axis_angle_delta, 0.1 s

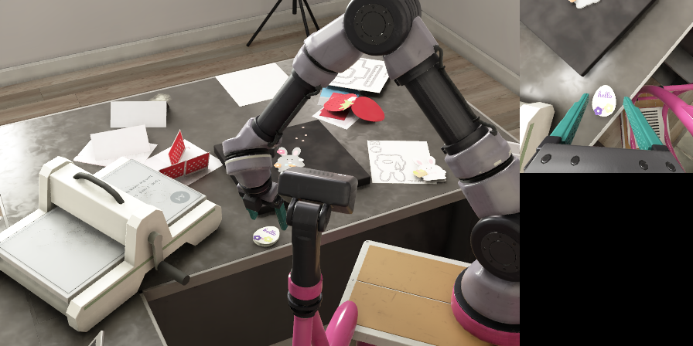R 355 412 970, 35 -5 -94, -16 -99 0, 65. Camera -850 -28 2057, 75 29 -60, 35 -94 -1

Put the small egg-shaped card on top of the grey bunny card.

position: -0.2 0.3 -1.6; rotation: -0.33 0.72 0.61 0.1
